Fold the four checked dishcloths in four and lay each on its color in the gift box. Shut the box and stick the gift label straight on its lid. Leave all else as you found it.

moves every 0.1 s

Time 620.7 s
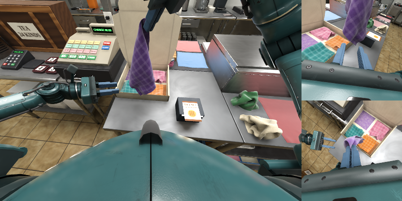C552 R498526338461582541572499569002e580526310 L464579330590525537538500407031e367549254 E500552

hold
hold
hold
hold
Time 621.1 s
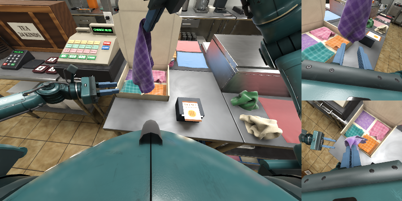C552 R498526338461582541572499569002e580526310 L464579330590525537538500407031e367549254 E500552

hold
hold
hold
hold
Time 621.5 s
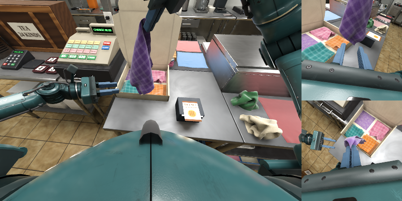C552 R498526338461582541572499569002e580526310 L464579330590525537538500407031e367549254 E500552

hold
hold
hold
hold
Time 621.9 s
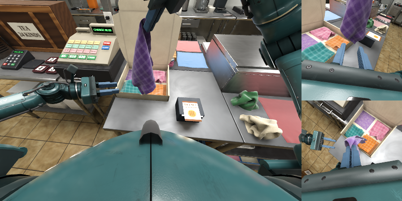C552 R498526338461582541572499569002e580526310 L464579330590525537538500407031e367549254 E500552

hold
hold
hold
hold
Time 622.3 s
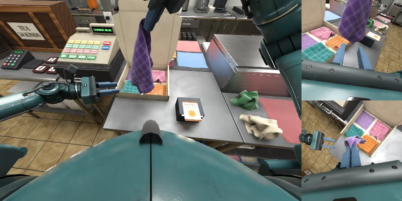C552 R498526338461582541572499569002e580526310 L464579330590525537538500407031e367549254 E500552

hold
hold
hold
hold
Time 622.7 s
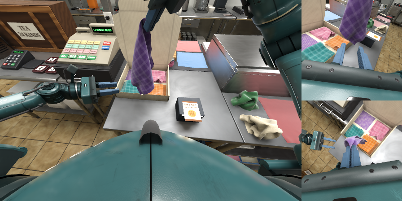C552 R498526338461582541572499569002e580526310 L464579330590525537538500407031e367549254 E500552

hold
hold
hold
hold
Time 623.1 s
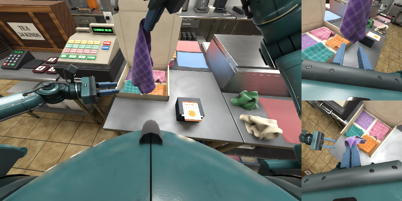C552 R498526338461582541572499569002e580526310 L464579330590525537538500407031e367549254 E500552

hold
hold
hold
hold
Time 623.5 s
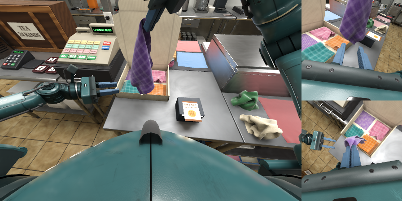C552 R498526338461582541572499569002e580526310 L464579330590525537538500407031e367549254 E500552

hold
hold
hold
hold
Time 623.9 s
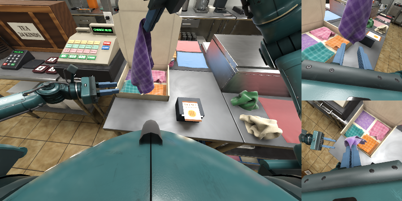C552 R498526338461582541572499569002e580526310 L464579330590525537538500407031e367549254 E500552

hold
hold
hold
hold
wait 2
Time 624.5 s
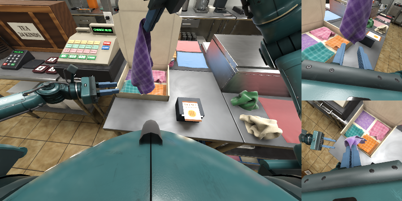C552 R498526338461582541572499569002e580526310 L464579330590525537538500407031e367549254 E500552

hold
hold
hold
R500501500502493496500 L500499500500501500500
R501501500504487493500 L500497500500502500500
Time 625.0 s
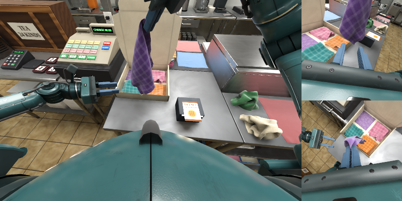C552 R498526338461583540567495574002e579526310 L464579330590525536537500407031e367549254 E500552

R501501499505485492500 L500497500500503499500
R501501499505485492500 L499497500500503499500
R501501499505485492500 L499497500500503499500
R500500499505485492500 L499497501500502499500
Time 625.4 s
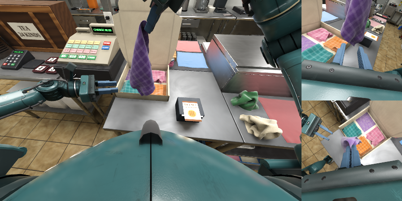C552 R499527338463585538547482586002e579525310 L463578330592524532533499406031e367549255 E500552

R500500499505485492500 L500497500500502499500
R500501499505485492500e501494499 L500497500501503499500
R501501499505485492500e505490497 L500497500501503499500
R502500499505486492500 L499498500500502499500
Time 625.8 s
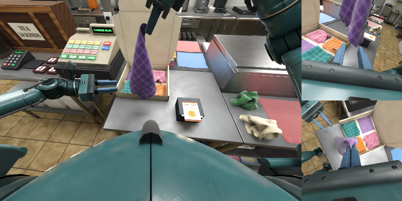C552 R499527337465586536524471593002e580523309 L463577330593522528529500404031e368550255 E500552

R501500499505486492500 L499498500500502499500
R500501499505485492500 L499497501500502499500
R501501499505485492500 L500497501500503499500
R501500499505485492500 L500497501
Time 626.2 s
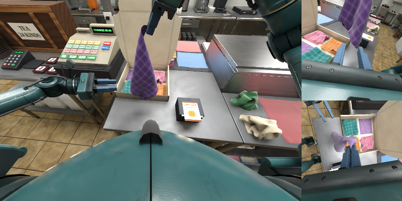C552 R499528337467588535502463593002e579521309 L463576331594521526526499404031e368550256 E500552

R501500499505485492500 L500497500500502499500
R501500499505485492500 L499497500500503499500
R502501500505485492500 L499498500501503499500
R502501500505485492500e502491497 L500498501501502499500
